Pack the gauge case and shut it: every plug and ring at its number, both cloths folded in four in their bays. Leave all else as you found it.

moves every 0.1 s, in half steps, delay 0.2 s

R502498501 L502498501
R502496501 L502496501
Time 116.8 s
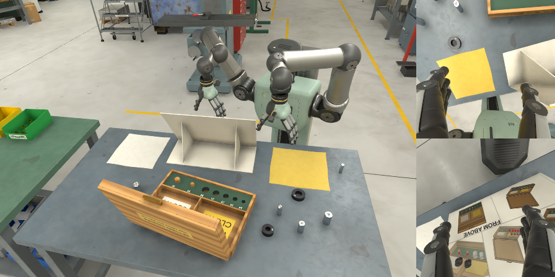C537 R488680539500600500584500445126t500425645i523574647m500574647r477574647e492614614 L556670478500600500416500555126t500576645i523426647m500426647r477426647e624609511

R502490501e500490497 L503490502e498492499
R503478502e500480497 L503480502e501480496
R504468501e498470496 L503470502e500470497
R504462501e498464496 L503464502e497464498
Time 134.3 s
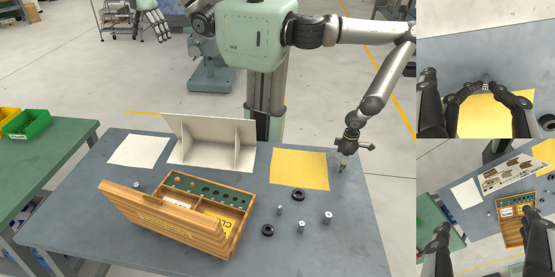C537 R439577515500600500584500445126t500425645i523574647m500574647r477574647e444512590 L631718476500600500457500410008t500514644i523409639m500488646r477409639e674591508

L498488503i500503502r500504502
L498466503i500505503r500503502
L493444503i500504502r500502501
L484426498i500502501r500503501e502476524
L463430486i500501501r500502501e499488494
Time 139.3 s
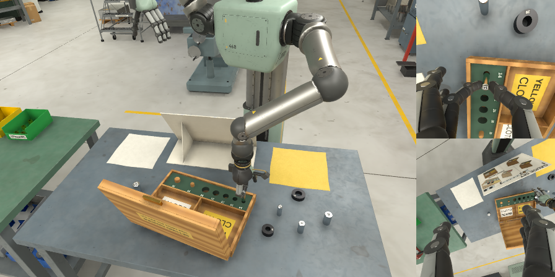C537 R439577515500600500584500445126t500425645i523574647m500574647r477574647e443512591 L519708434503600503458504410007t500513644i523422645m500488646r477422645e580597435

L502504501
L502508501
L502508501
L503508502
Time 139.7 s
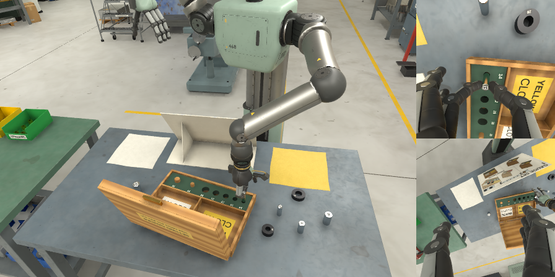C537 R439577515500600500584500445126t500425645i523574647m500574647r477574647e443512591 L519709434504600504458505410007t500513644i523422645m500488646r477422645e579598435

L503508502
L502508504
L502508501
L502508501
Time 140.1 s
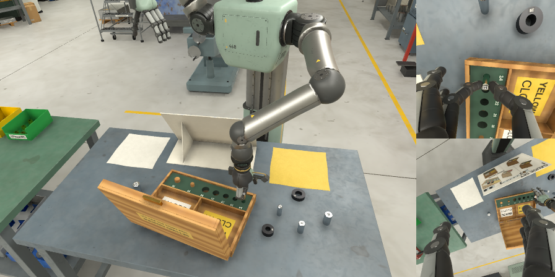C537 R439577515500600500584500445126t500425645i523574647m500574647r477574647e443512591 L519711434504600504458505410007t500513644i523422645m500488646r477422645e579599435

L502508501
L502508501
L502508501
L502510501
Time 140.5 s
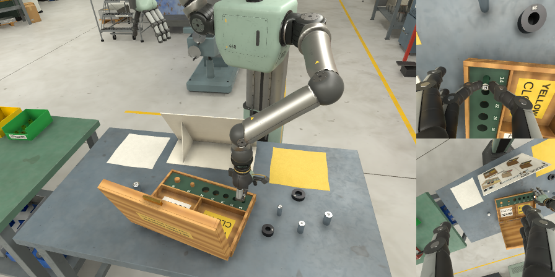C537 R439577515500600500584500445126t500425645i523574647m500574647r477574647e443512591 L519713434504600504458505410007t500513644i523422645m500488646r477422645e578600435

L500510503
L500508503
L503498502
hold
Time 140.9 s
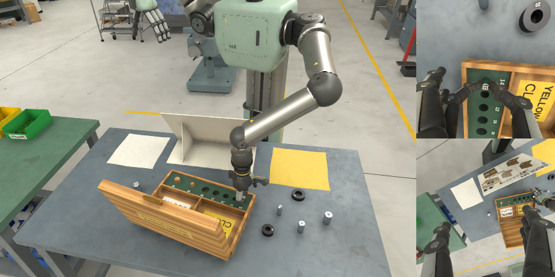C537 R439577515500600500584500445126t500425645i523574647m500574647r477574647e443512591 L519716434504600504458505410007t500513644i523422645m500488646r477422645e577601436

hold
hold
hold
hold
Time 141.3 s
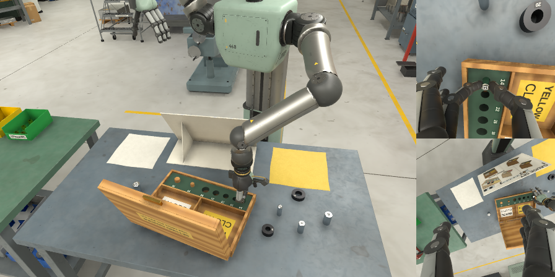C537 R439577515500600500584500445126t500425645i523574647m500574647r477574647e443512591 L519715434504600504458505410007t500513644i523422645m500488646r477422645e577601436

Lt500489495m500517492
Lt500496499m500506498
Lt500501500m500499500
hold
Lt500501500
Lt500501500m500500499
Lt500503500m500498500
Lt500508500i500492496m500493500r500492496
Lt500509500i500486492m500491501r500486492
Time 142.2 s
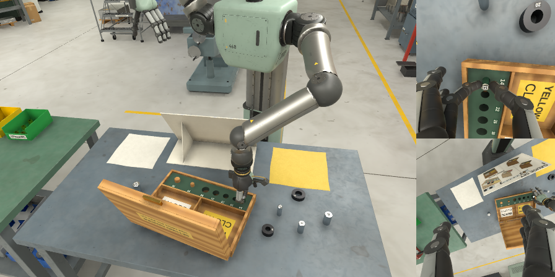C537 R439577515500600500584500445126t500425645i523574647m500574647r477574647e443512591 L519715434504600504458505410013t500516645i523422645m500485646r477422645e577601436

Li500486492m500493500r500481488
Li500487492m500497500r500487491
Lt500501500i500490493m500499500r500489492
L502494501t500501500i500492493m500499500r500493495
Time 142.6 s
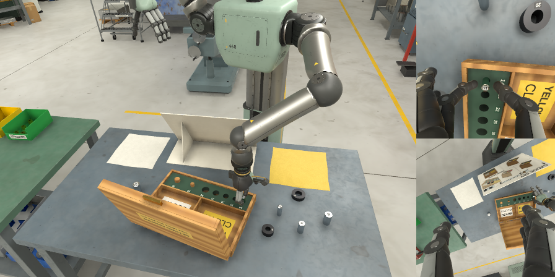C537 R439577515500600500584500445126t500425645i523574647m500574647r477574647e443512591 L520716434504600504458505410029t500524645i523407636m500477646r477405635e577601436

L502476501t500501500i500494495
L504456501t500502500m500498500r500498498
L526450494t500503500m500497500
L555454485499500502500t500502500m500498500
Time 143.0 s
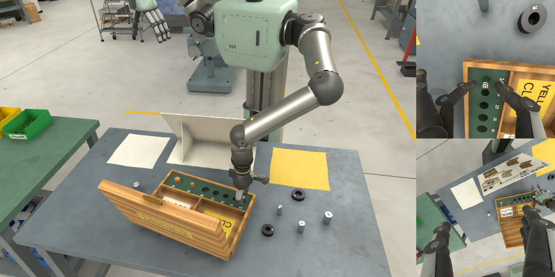C537 R439577515500600500584500445126t500425645i523574647m500574647r477574647e443512591 L520712434504600504458505410031t500525645i523398630m500477646r477398630e578600436

L576472481498500503500t500503500m500497500r500497497
L586488476498500503500t500502500m500498500r500497497
L592498472498500503500t500502500m500498500
L590498471496500502500
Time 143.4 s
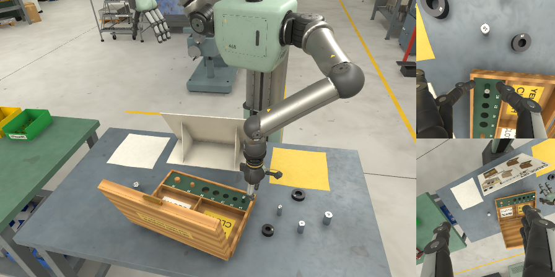C537 R439577515500600500584500445126t500425645i523574647m500574647r477574647e443512591 L532705430502600503458504410037t500528645i523397629m500474646r477400631e591594434

L582504475t500502500m500498500e565490512
L566512481499500502500e551494512
L537520487499500502500
L511526498
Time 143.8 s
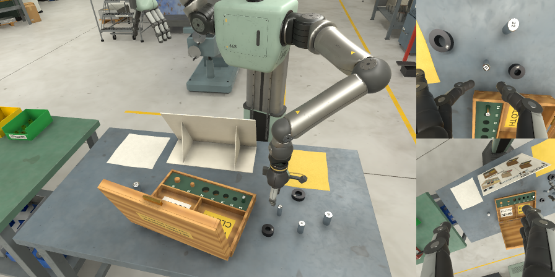C537 R439577515500600500584500445126t500425645i523574647m500574647r477574647e443511591 L550705424501600501457501410040t500530645i523397629m500472647r477400631e608592437

L499516502
hold
L500498503
hold
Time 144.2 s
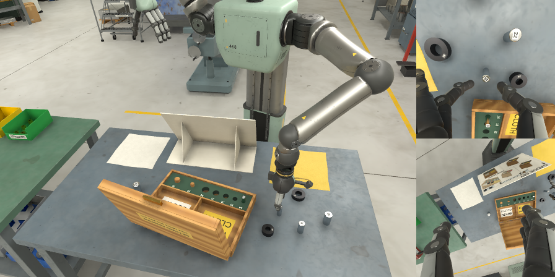C537 R439577515500600500584500445126t500425645i523574647m500574647r477574647e443512591 L553710423500600501457501410042t500530645i523397629m500471647r477400631e611594437

hold
hold
L500510503t500499500m500501500r500498498
L502520501t500496499i500501501m500505499
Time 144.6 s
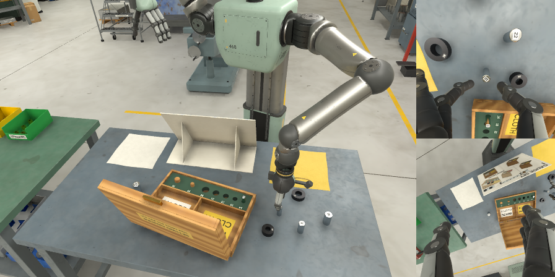C537 R439577515500600500584500445126t500425645i523574647m500574647r477574647e443512591 L553710423500600500457500410042t500530645i523397629m500471647r477400631e611594437

L502524501t500498500i500501500m500501500
L502522501499500502500t500498500m500503500
L500520503t500493499i500503502m500510498r500499499
L502520504t500499500i500498499m500501500r500497497
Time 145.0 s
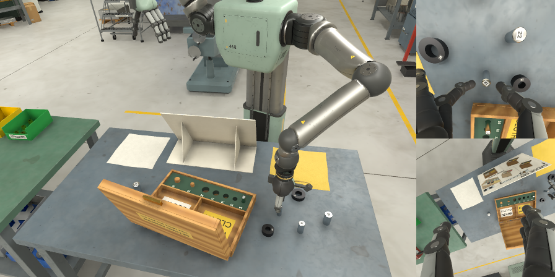C537 R439577515500600500584500445126t500425645i523574647m500574647r477574647e443512591 L553715423500600500458500409037t500528645i523399630m500473646r477400632e610597437

Lt500494498i500500501m500508498r500498498
Lt500501500i500499499m500496501r500496496
L500498500t500502501r500497498
Lt500499501m500500501r500496496
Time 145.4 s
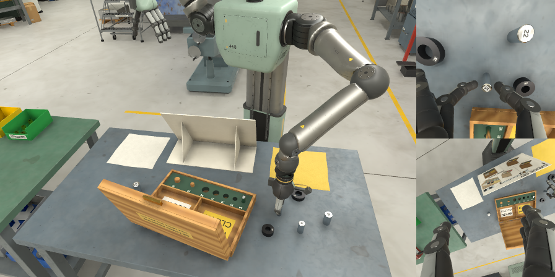C537 R439577515500600500584500445126t500425645i523574647m500574647r477574647e443512591 L553717423500600500457500410026t500524644i523398630m500480645r477402633e610598438

Lt500496501m500504501
hold
Lt500495500m500505500
L500498503t500495500m500505500
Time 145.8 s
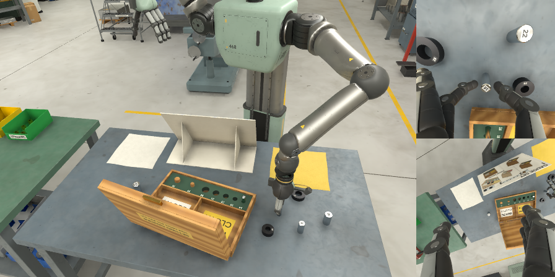C537 R439577515500600500584500445126t500425645i523574647m500574647r477574647e443512591 L553718423500600500457500409025t500522645i523402633m500480647r477398629e609598437

Lt500495500m500505500
Lt500495500m500505500
Lt500497500m500505500
Lt500496499m500506498r500500501
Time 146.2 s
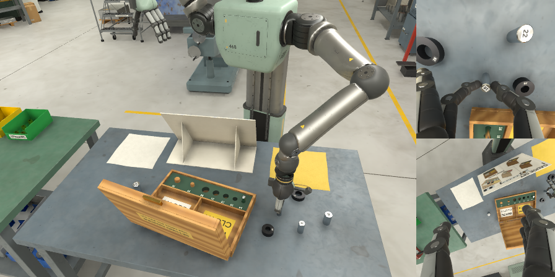C537 R439577515500600500584500445126t500425645i523574647m500574647r477574647e443512591 L553718423500600500457500409016t500518645i523402633m500485647r477398629e609598437

Lt500491496i500498498m500515493r500503503
Lt500485493i500501501m500522489r500506505
Lt500484493i500504503m500523489r500506505
Lt500484493i500505504m500524489r500506505
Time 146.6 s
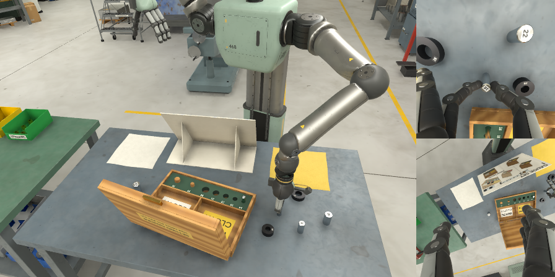C537 R439577515500600500584500445126t500425645i523574647m500574647r477574647e443512591 L553718423500600500458500409013t500517645i523403634m500486647r477399630e610598437

Li500505504r500506505
Li500505503r500507505
Li500503502r500507505
Li500503502r500506504
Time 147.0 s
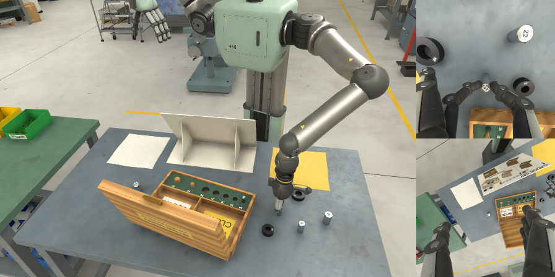C537 R439577515500600500584500445126t500425645i523574647m500574647r477574647e443512591 L553718423500600500457500409012t500516645i523408638m500487647r477406637e609598437

Li500504502r500506503
L500498503
L500488503r500503502
L500470503i500504502r500505502
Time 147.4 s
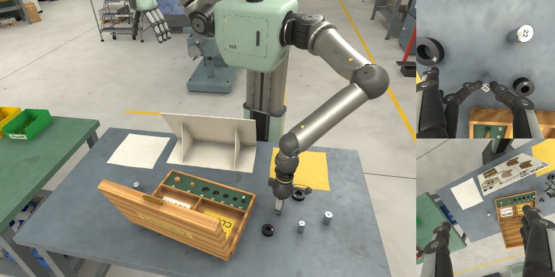C537 R439577515500600500584500445126t500425645i523574647m500574647r477574647e443512591 L553718423500600500457500409012t500516645i523414641m500487647r477415642e609598437

L498448503
L498430503i500505502m500524488r500502501
L487428508r500503501
L464442516i500503501e473472490
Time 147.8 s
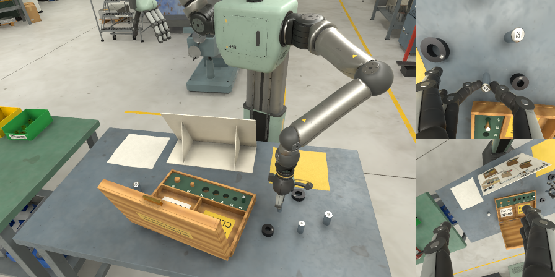C537 R439577515500600500584500445126t500425645i523574647m500574647r477574647e443512591 L553708423500600500457500409012t500516645i523419644m500487647r477420644e613593438

L442462522
L427482526
L425496529
L423496528
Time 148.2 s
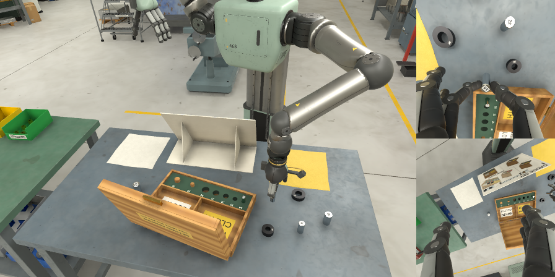C537 R439577515500600500584500445126t500425645i523574647m500574647r477574647e443511591 L542699427500600500458500409012t500516645i523421644m500487647r477423645e605590436

L428494527
L429494530
L429496530
L426498528
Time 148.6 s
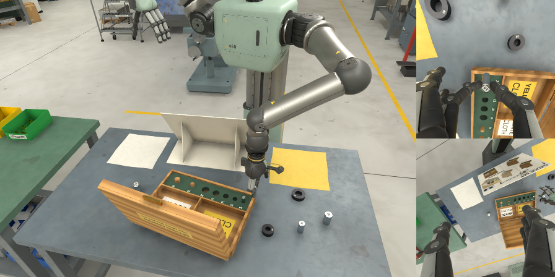C537 R439577515500600500584500445126t500425645i523574647m500574647r477574647e443511591 L526699433500600500458500409012t500516645i523421644m500487647r477423645e591592434

L438510522
L458530517e444516506
L477538508e461518506
L492532504e479520505
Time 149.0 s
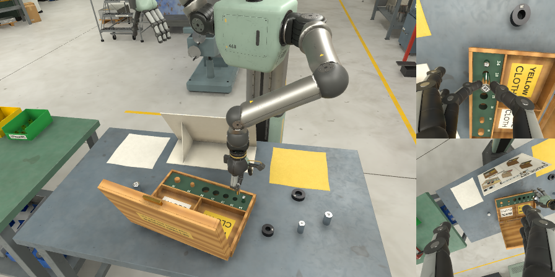C537 R439578515500600500584500445126t500425645i523574647m500574647r477574647e443511591 L513701437500600500458500409012t500516645i523421644m500487647r477423645e580594435

L502520501
hold
L503500500
hold
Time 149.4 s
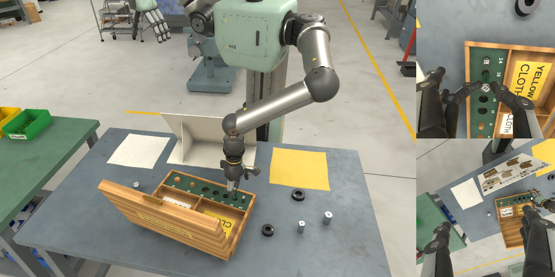C537 R439577515500600500584500445126t500425645i523574647m500574647r477574647e443512591 L511707438500600500457500409012t500516645i523421644m500487647r477423645e575597436

L500498503498500499500
hold
hold
hold
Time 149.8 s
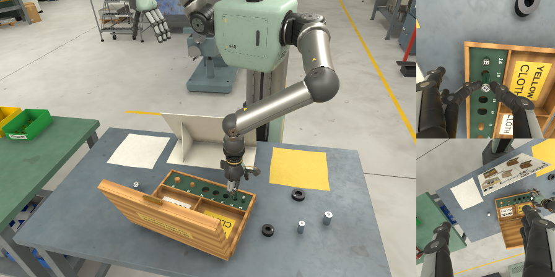C537 R439577515500600500584500445126t500425645i523574647m500574647r477574647e443512591 L511707438500600500457500409012t500516645i523421644m500487647r477423645e574597436

hold
hold
hold
hold
hold
L502498501
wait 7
L502498501503500500500
L503500502506500499500
L503502502506500499500
L505502504504500498500
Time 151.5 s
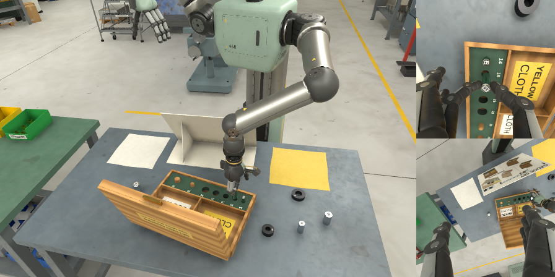C537 R439577515500600500584500445126t500425645i523574647m500574647r477574647e443512591 L511707437501600501458501409012t500516645i523421644m500487647r477423645e574597436

L503502502
hold
L500504503
L500508503
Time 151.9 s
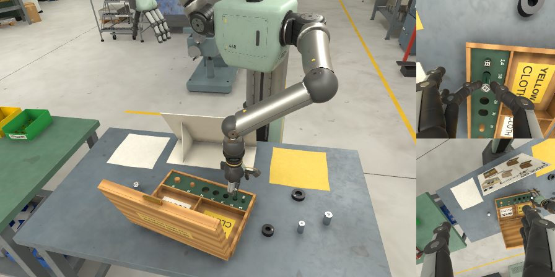C537 R439577515500600500584500445126t500425645i523574647m500574647r477574647e443512591 L512708438502600503458504410012t500516645i523421644m500487647r477423645e574598436

L502508501
L502506501
L502508501
L502508501
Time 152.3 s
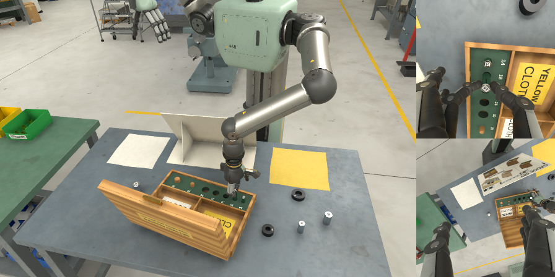C537 R439577515500600500584500445126t500425645i523574647m500574647r477574647e443512591 L511710438502600503458504410012t500516645i523421644m500487647r477423645e573599436

L502508501
L502508501
L500508503
L500508503
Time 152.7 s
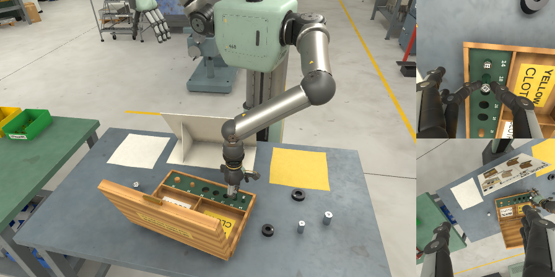C537 R439577515500600500584500445126t500425645i523574647m500574647r477574647e443512591 L512712438502600503458504410012t500516645i523421644m500487647r477423645e573600436

L500508503
L502508501
L502508501
L502506501
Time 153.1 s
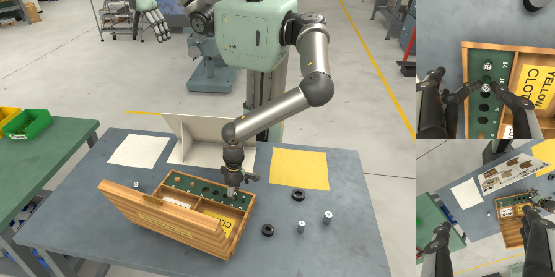C537 R439577515500600500584500445126t500425645i523574647m500574647r477574647e443512591 L511715438502600503458504410012t500516645i523421644m500487647r477423645e572602437

L502498501
hold
L502498501
hold
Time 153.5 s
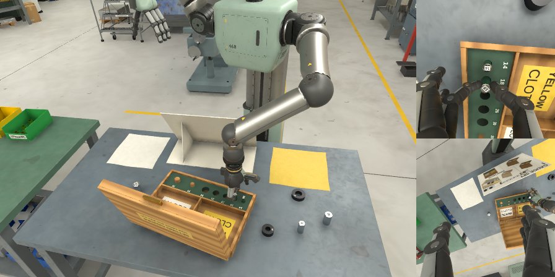C537 R439577515500600500584500445126t500425645i523574647m500574647r477574647e443512591 L511715438502600503458504410012t500516644i523421644m500487646r477423645e572602437

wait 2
Lt500488495m500520491
Lt500495498m500508497
Lt500501500m500500501
Lm500499500
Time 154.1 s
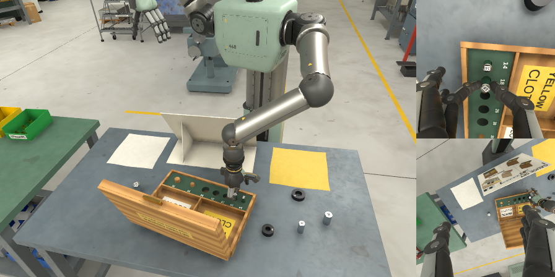C537 R439577515500600500584500445126t500425645i523574647m500574647r477574647e443512591 L511715438502600503458504410012t500516644i523421644m500486647r477423645e572602437

Lt500501500
L500500503m500500499
Lt500502500m500498500
Lt500507500i500493497m500493500r500493497
Lt500509500i500487493m500491500r500484491
Lt500506500i500486492m500494500r500483491
Li500487491r500485490
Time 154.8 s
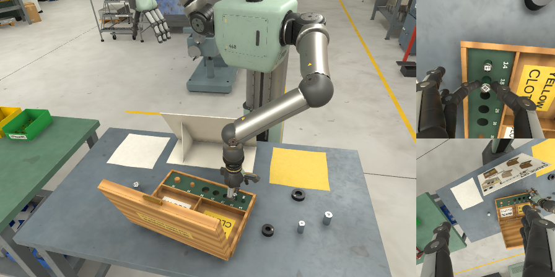C537 R439577515500600500584500445126t500425645i523574647m500574647r477574647e443512591 L511715438502600503458504410020t500520645i523420644m500482647r477421645e572602437

Li500489491r500490492
L502496501t500501500i500492493m500499500r500493494
L502478501i500494496
L504456498
